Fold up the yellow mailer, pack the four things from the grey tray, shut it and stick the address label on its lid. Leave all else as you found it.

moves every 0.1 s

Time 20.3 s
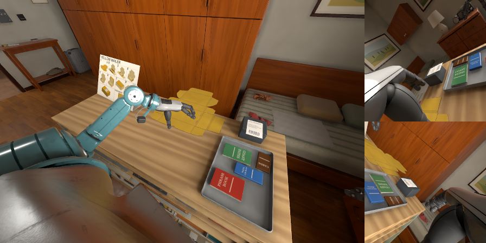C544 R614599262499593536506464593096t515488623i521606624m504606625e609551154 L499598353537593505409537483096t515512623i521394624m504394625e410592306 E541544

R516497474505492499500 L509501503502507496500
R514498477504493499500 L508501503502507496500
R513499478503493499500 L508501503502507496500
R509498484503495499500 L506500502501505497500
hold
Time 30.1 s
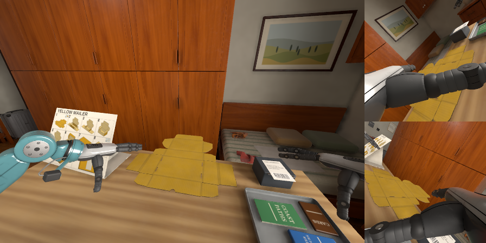C522 R589577321464592517464470588096t583474593i526635606m504653602e630561222 L442584343522596516430527434096t613513559i527356596m504347602e375576267 E512522

R477517548486506501500t510502492i501505494 L506516534494490505500t504496492i500499498
R474519545487505499500t510503491i501505494 L507517534494490505500t504496491i500498497
R471520543488506497500t509502491i501505494 L507516534494490505500t503496492i500497496
R469522540488506495500t509501489i501505494 L506516533494491505500t503496492
R466524537489507493500t509502489i500505494 L505517533494491506500t503496492
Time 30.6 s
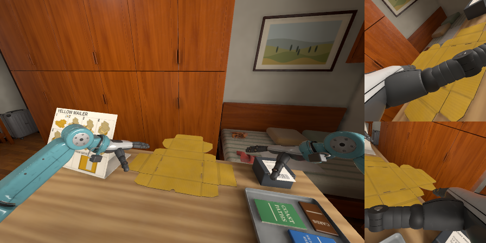C522 R574588343467594497474494596096t600482581i526639603m504653602e617565253 L445593361511599506441512420096t618506546i527356596m505347602e387578283 E512522

R465525535490508492500t508502487i500505494 L506517533494490506500
R464525533492508490500t508501485i500505494 L506516533494490506500t502496491
R463525531493509488500t507500486i501505494 L506516533494490505500t502495489
R462523529495511486500t505502491i501505494 L506517533494490505500
R463521527497511485500t505503490i501505494 L506517534494491506500t501498495
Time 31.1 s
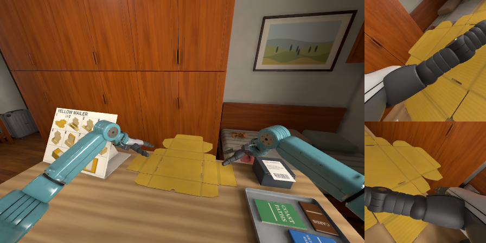C522 R555601360484598486492513599096t612488563i527644597m504653602e595563274 L447602378501600495456496410096t622499532i527356596m505347602e403577297 E512522

R464519525499512485500t505503487i500503496e450489526 L506517534494491506500
R468515521501511485500t505505487i500501499 L506515531495491505500
R480508513502507490500t504505489i500499501 L504509519497494503500
R493502505t503503492i500498502 L502503507
Rt502502494
